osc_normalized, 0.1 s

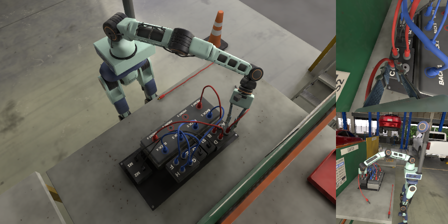R 692 161 170, 28 -58 -76, -91 -41 -2, 16. Base. Camera 881 -370 1161, -39 31 -87, 63 78 -1

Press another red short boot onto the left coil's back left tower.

[-0.002, 0.000, -0.013, 0.000, 0.000, 0.000, 0.90, 0.000, 0.000, 0.000]
